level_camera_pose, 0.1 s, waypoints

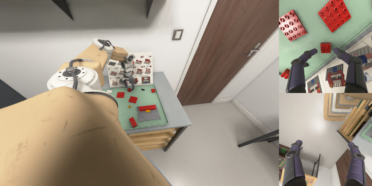R 333 193 -109, 0 100 0, -53 0 84, 126, tips 0 -74 146, 0 74 147. L -92 569 616, 0 100 0, -80 0 60, 45, tips 0 31 146, 0 -31 146. Base. Head 58 46. Camera 613, 0 72 69, 100 0 0
R583548223500600500447500584126t500500500i500500500 L477642404500600500420500560045t500500500i500500500 B500500500 E500500

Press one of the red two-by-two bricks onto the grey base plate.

R583548223500600500447500585126 L478645404500600500420500560045
